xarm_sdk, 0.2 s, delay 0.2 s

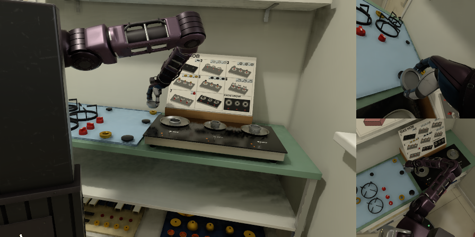R 328 -451 135, 9 2 -100, 97 21 9, 53, tips 13 7 105, 20 72 106, 5 72 105, -8 35 47, -18 35 43. Base. Camera -664 -162 417, 87 -37 -33, -37 -93 6
arm.set_servo_cartesian([328.1, -450.6, 135.4, 174.8, 0.1, 102.4])
arm.set_gripper_position(556)
arm.move_thumb(12.8, 6.7, 104.5)
arm.move_index(20.0, 72.4, 105.6)
arm.move_middle(5.4, 71.7, 105.5)
arm.move_ring(-8.4, 35.0, 47.1)
arm.move_little(-18.1, 35.0, 42.6)
base.move(0.0, 0.0, 0.0)

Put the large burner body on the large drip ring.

arm.set_servo_cartesian([258.9, -505.1, 125.3, 178.4, -0.4, 101.8])
arm.set_gripper_position(398)
arm.move_thumb(13.4, 25.0, 102.4)
arm.move_index(19.0, 61.8, 105.2)
arm.move_middle(5.4, 62.2, 104.1)
arm.move_ring(-8.6, 35.2, 47.0)
arm.move_little(-17.8, 35.1, 42.4)
